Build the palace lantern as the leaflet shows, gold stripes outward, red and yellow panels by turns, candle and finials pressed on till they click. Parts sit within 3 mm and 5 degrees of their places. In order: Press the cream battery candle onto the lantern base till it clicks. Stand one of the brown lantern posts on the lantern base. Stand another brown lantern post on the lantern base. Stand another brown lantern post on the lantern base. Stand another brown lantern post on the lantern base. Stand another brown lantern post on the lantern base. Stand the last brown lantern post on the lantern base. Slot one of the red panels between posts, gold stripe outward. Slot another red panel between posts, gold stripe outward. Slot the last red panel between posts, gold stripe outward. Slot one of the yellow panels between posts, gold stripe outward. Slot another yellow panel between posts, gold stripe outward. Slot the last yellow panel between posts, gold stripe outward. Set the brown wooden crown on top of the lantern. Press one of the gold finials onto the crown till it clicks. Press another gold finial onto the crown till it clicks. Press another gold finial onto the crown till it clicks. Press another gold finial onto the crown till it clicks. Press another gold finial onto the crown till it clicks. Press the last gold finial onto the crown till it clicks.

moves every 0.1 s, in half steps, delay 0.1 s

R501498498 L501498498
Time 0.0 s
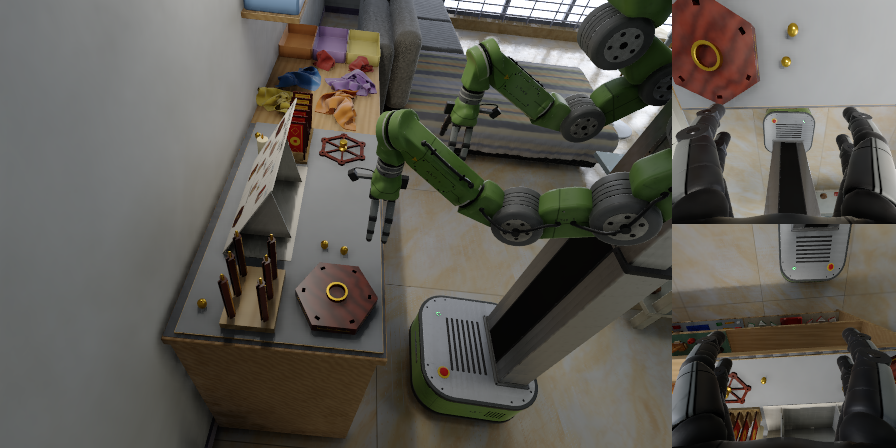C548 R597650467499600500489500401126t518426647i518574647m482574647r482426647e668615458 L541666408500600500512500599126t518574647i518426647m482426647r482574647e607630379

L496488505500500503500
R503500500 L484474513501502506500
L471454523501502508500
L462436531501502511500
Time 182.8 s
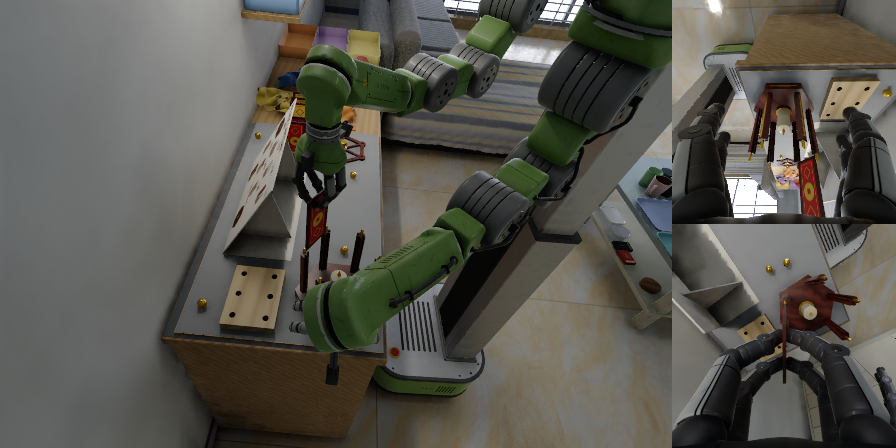C548 R502629384499600500584501445000t519495646i518508646m482507646r482494645e558588434 L514654328504591542401499511126t518574647i518426647m482426647r482574647e570599351

hold
hold
R500498503
R500498503500498500500t499531478i500455463r500540468
hold
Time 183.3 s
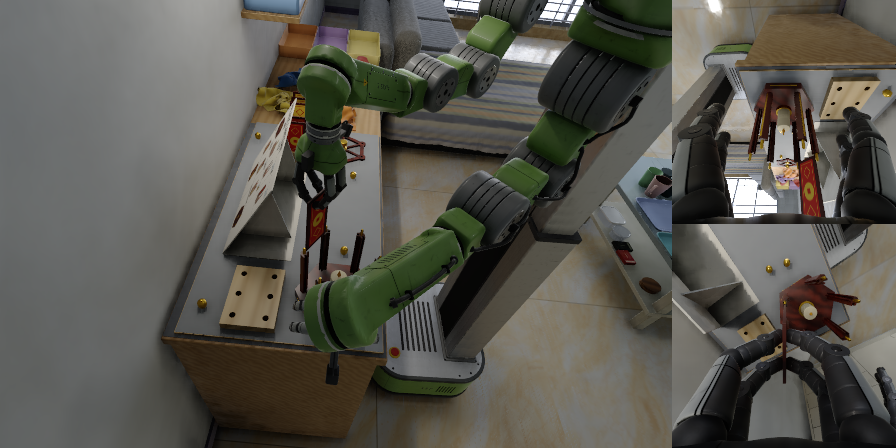C548 R502629384499600500584501445000t519495646i518508646m482507646r482494645e558588434 L514654328504591542401499511126t518574647i518426647m482426647r482574647e570599351

hold
R503500502
R504502501
R504502501
R503502502
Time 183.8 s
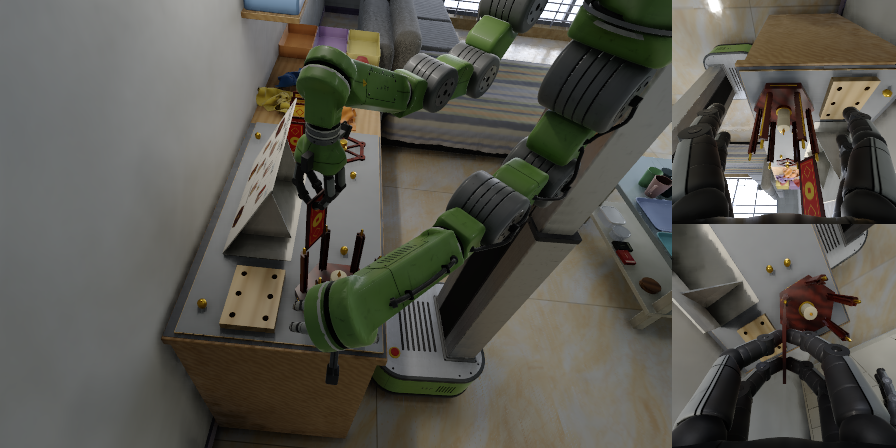C548 R502629384499600500584501446000t518495646i518507646m482507646r482494645e558588434 L514653328504591542401499511126t518574647i518426647m482426647r482574647e570599351

hold
R505500504
R505500504
R503502502
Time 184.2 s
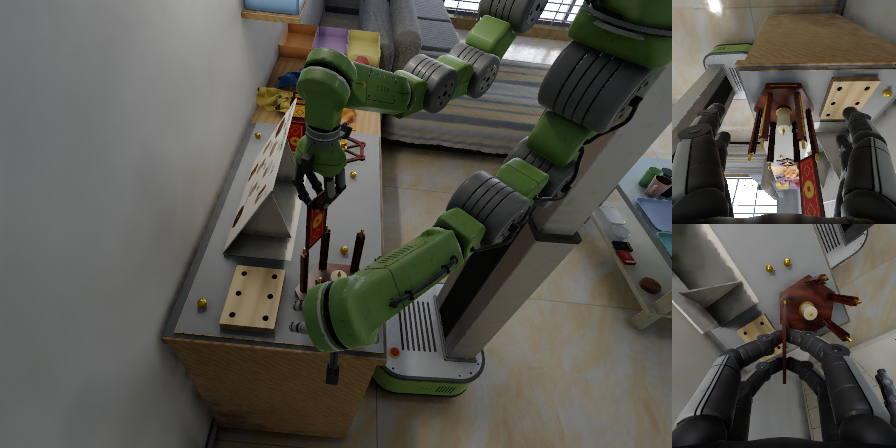C548 R502630384499600500584501446000t518495646i518507646m482507646r482494645e558589434 L514654328504591542401499511126t518574647i518426647m482426647r482574647e570599351

hold
R503502502
R503504502
R503506502
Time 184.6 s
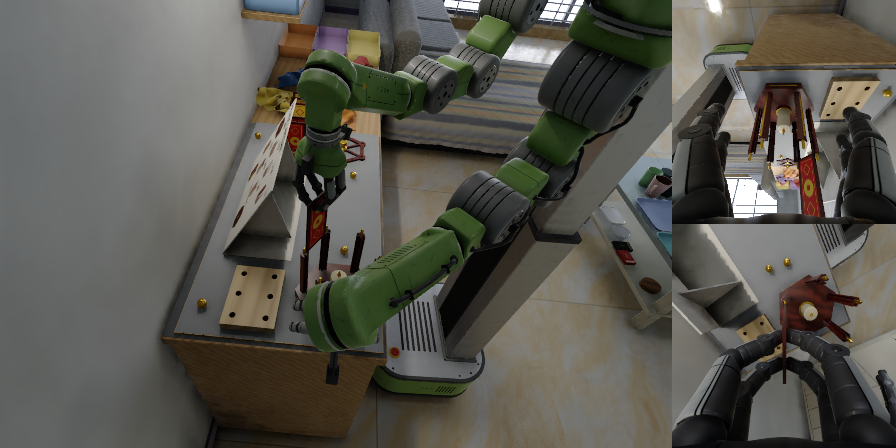C548 R502630384499600500584501446000t518495646i518507646m482507646r482494645e558589434 L514653328504591542401499511126t518574647i518426647m482426647r482574647e570599351

R503504502
R503504502
R503506502
R503506502
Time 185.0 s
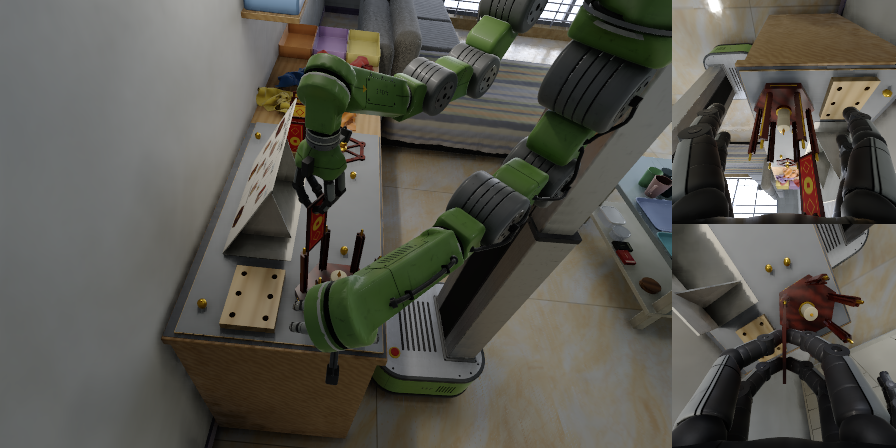C548 R502632384499600500584501446000t518495646i518507646m482507646r482494645e558590434 L514653328504591542401499511126t518574647i518426647m482426647r482574647e570599351

hold
hold
hold
R503500502t500532478i500456465r500541467
R503506502
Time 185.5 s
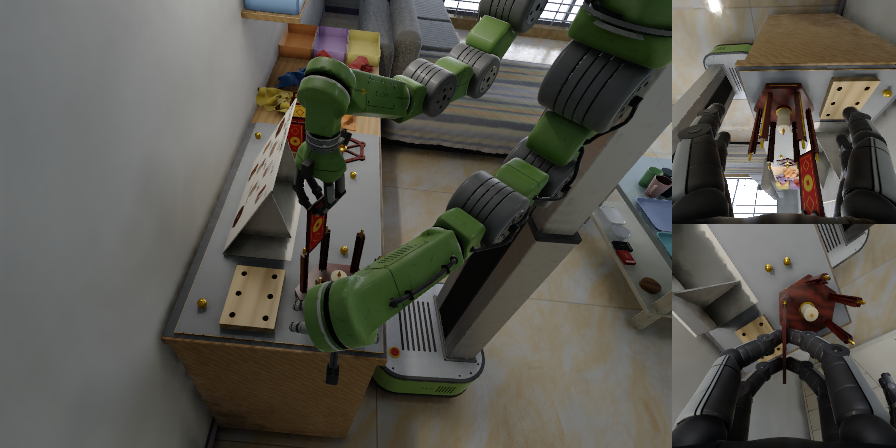C548 R502633384499600500584501446000t518495646i518507646m482507646r482494645e558591434 L514654328504591542401499511126t518574647i518426647m482426647r482574647e570599351

R503510502
R503510502
R503510502
R503510502
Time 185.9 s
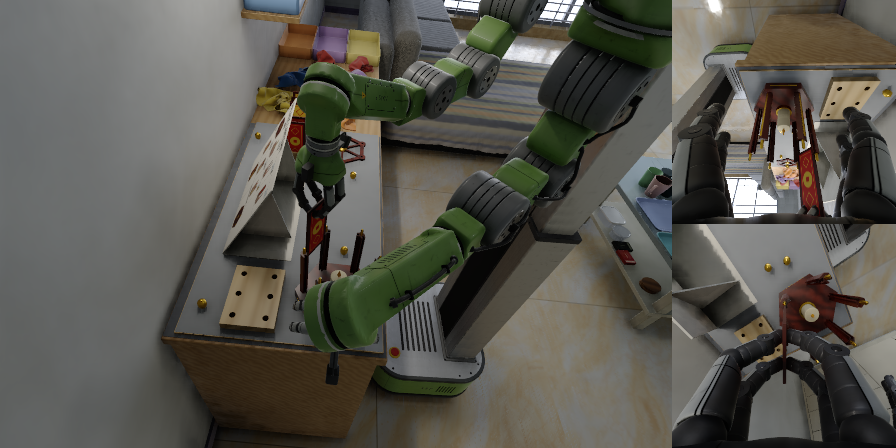C548 R502635384499600500584501446000t519495646i518508646m482507646r482494645e558592434 L514653328504591542401499511126t518574647i518426647m482426647r482574647e570599351

R503510502
R503508502
R503510502
R503510502
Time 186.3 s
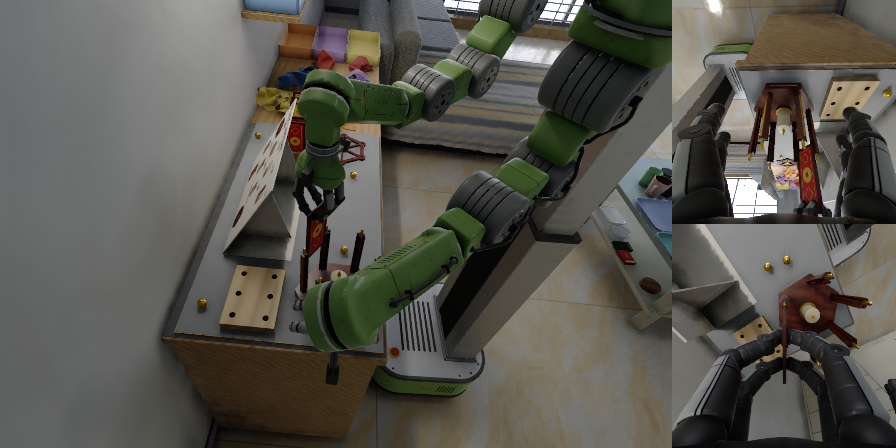C548 R503638384499600500584501446000t519495646i518508646m482507646r482494645e558594434 L514653328504591542401499511126t518574647i518426647m482426647r482574647e570599351

R502510504
R503508502500500500500
R503510502
R503510502
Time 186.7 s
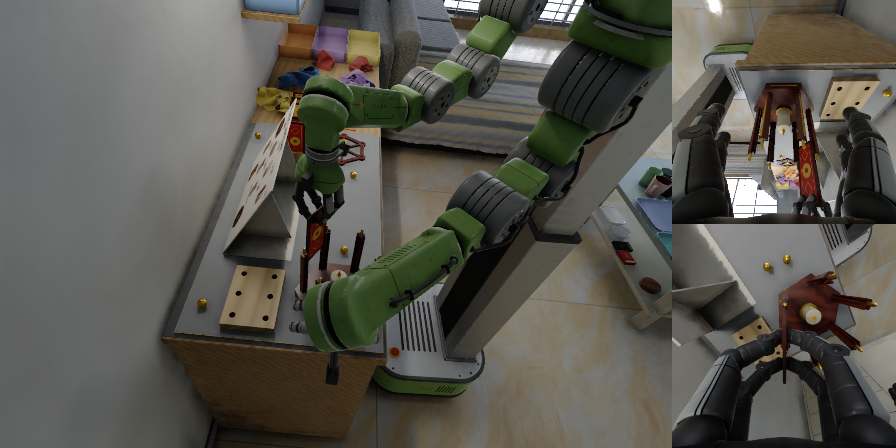C548 R503640384499600500584501446000t519495646i518508646m482507646r482494645e558595434 L514653328504591542401499511126t518574647i518426647m482426647r482574647e570599351

R502510504
R502508501
R503508502
R503510502
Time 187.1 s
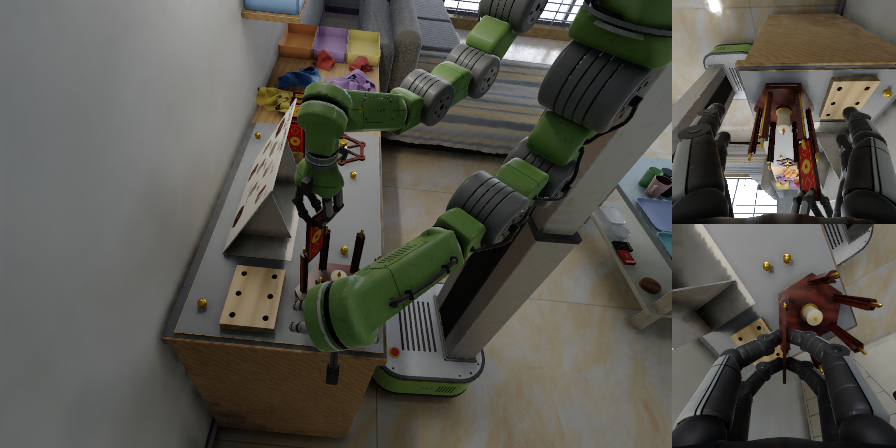C548 R502643384499600500584501446000t519495646i518508646m482507646r482494645e558597434 L514653328504591542401499511126t518574647i518426647m482426647r482574647e570599351

R503510502
R503508502
R503508502
R503512502
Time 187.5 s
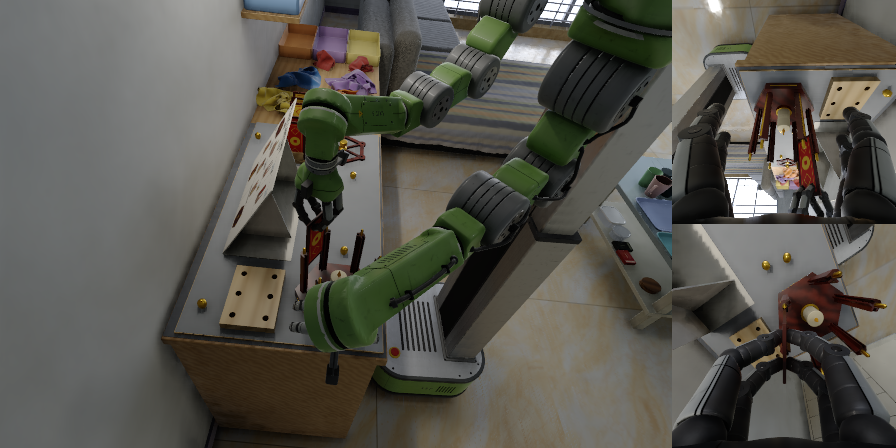C548 R503645384499600500584501446000t519495646i518508646m482507646r482494645e559598434 L514654328504591542401499511126t518574647i518426647m482426647r482574647e570599351

R503510502
R502510504
R502510504
R503510502
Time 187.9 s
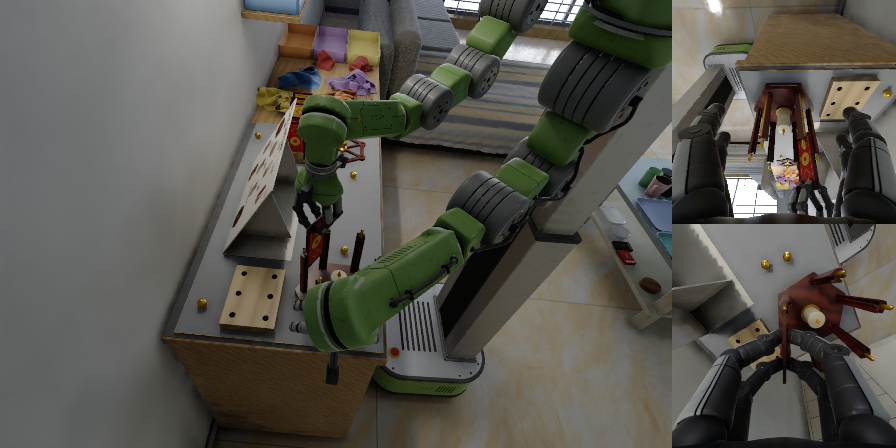C548 R502648384499600500584501446000t519495646i518508646m482507646r482494645e559600435 L514653328504591542401499511126t518574647i518426647m482426647r482574647e570599351

R503510502
R503508502
R503508502
R503510502
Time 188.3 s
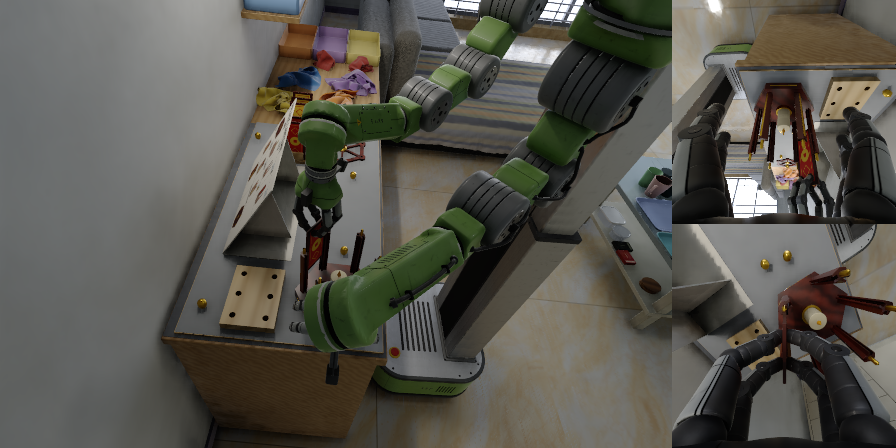C548 R502650384499600500584501446000t519495646i518508646m482507646r482494645e559601435 L514654328504591542401499511126t518574647i518426647m482426647r482574647e570599351

R503510502
R502510501
R502510501
R503508502
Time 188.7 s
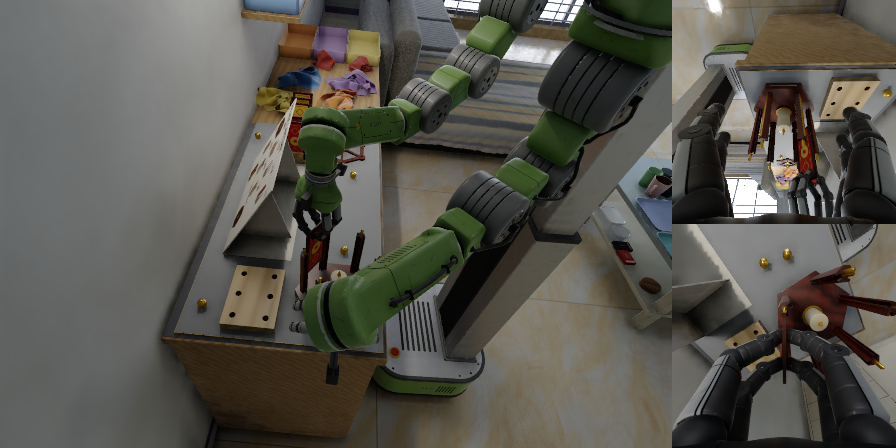C548 R502653384499600500584501446000t519495646i518508646m482507646r482494645e559602435 L514653328504591542401499511126t518574647i518426647m482426647r482574647e570599351

R503508502
R502510504
R502510504
R503510502
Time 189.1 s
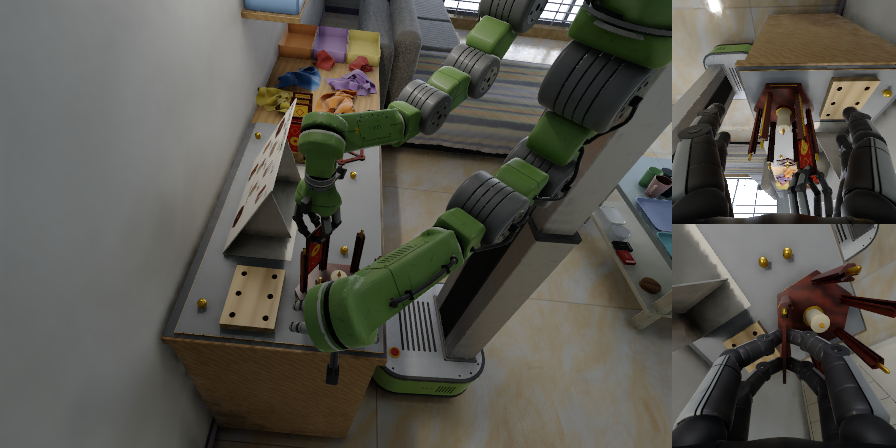C548 R502655384499600500584501446000t519495646i518508646m482507646r482494645e559603435 L514653328504591542401499511126t518574647i518426647m482426647r482574647e570599351

R503510502
R503510502
R503510502
R503508502
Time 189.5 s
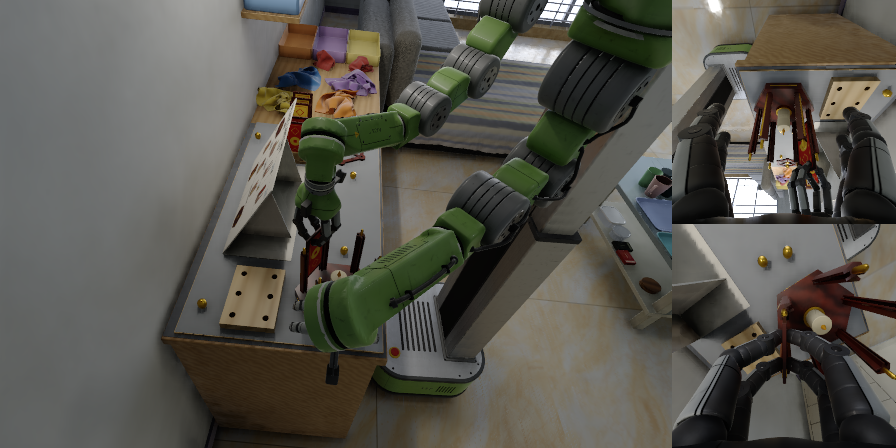C548 R502658384499600500584501446000t519495646i518508646m482507646r482494645e559604435 L514654328504591542401499511126t518574647i518426647m482426647r482574647e570599351

R503508502
R503510502
R503510502
R502510501
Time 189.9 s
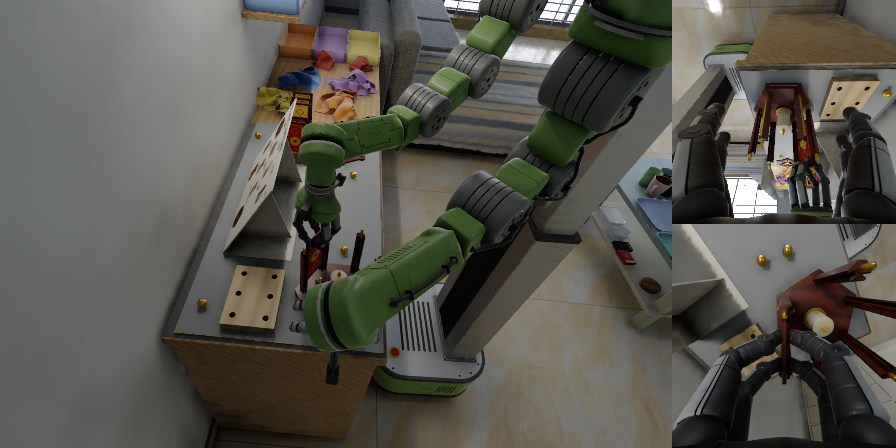C548 R503660384499600500584501446000t519495646i518508646m482507646r482494645e560605435 L514653328504591542401499511126t518574647i518426647m482426647r482574647e570599351

R502510501
R502510504
R503510505
R503510502
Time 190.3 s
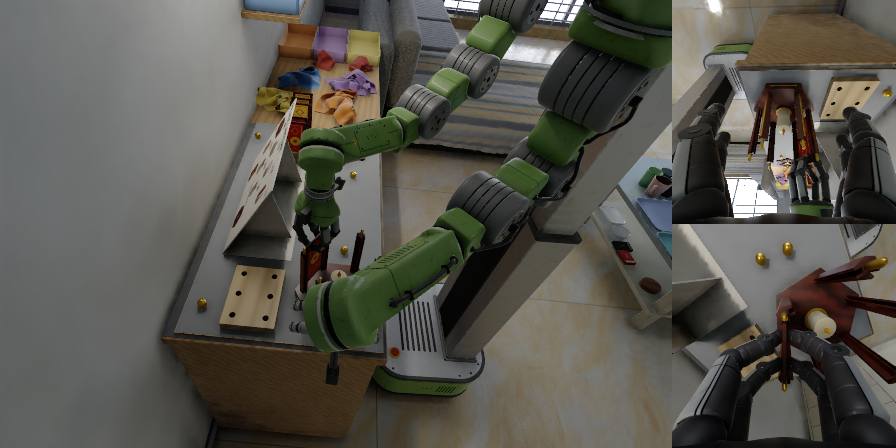C548 R502663384499600500584501446000t519495646i518508646m482507646r482494645e559606435 L514654328504591542401499511126t518574647i518426647m482426647r482574647e570599351

R503508502
R503508502
R503510502
R502508501
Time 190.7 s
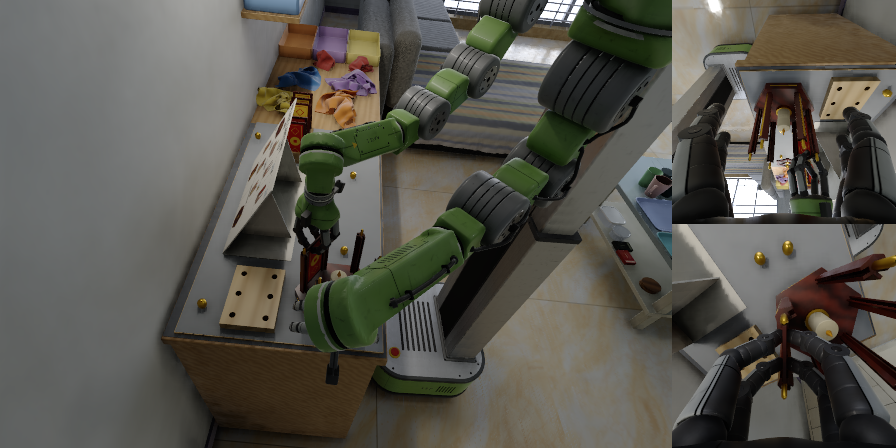C548 R503665384499600500584501446000t519495646i518508646m482507646r482494645e560607435 L514653328504591542401499511126t518574647i518426647m482426647r482574647e570599351

R503506502
R503504502
hold
R503502502
